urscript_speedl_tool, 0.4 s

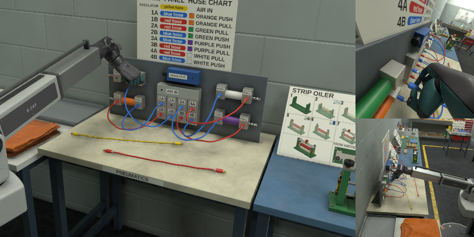R -183 517 1642, 5 93 37, 94 9 -34, 0, tips 19 37 103, 19 60 104, 7 32 69, -8 28 63, -17 31 56. Base. Camera 719, 2 38 93, 100 -4 0

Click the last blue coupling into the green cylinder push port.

speedl(in_tool([0.006, 0.000, 0.002, 0.00, 0.00, -0.01]), a=5)
rq_move(255)
set_thumb([0.000, 0.000, 0.000])
set_index([0.001, -0.002, -0.004])
set_middle([0.000, 0.000, 0.000])
set_ring([0.000, 0.000, 0.000])
set_little([0.000, 0.000, 0.000])
set_base([0.000, 0.000, 0.000])
